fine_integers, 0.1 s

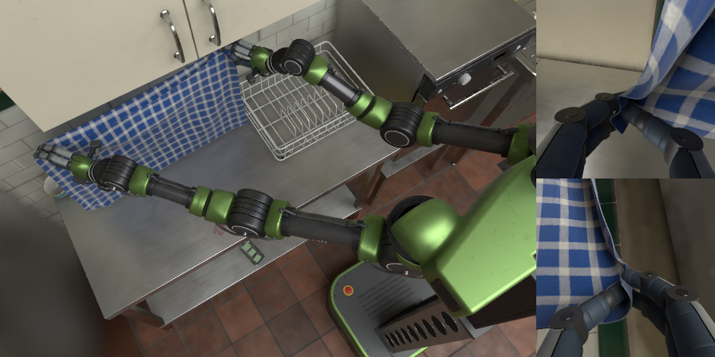R 831 283 1355, 81 59 3, -3 -2 100, 0, tips 0 -4 146, 12 5 147, -12 5 148. L 782 857 1352, 73 65 22, 17 15 -97, 0, tips 0 5 145, 12 -2 147, -12 -4 147. Camera 12 596 2360, 36 -19 -91, -51 -86 -3
83094,28311,135461,8246,16230,16795,0,0,-414,14568,1152,470,14744,-1152,474,14756,78171,85713,135179,-12607,5637,-7053,0,0,461,14544,1151,-228,14668,-1151,-404,14674

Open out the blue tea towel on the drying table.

83119,28286,135469,8251,16230,16794,0,0,1901,13222,1151,-1444,13727,-1152,-1447,13729,78169,85712,135210,-12600,5639,-7044,0,0,-1762,13232,1151,1470,13776,-1152,1385,13745
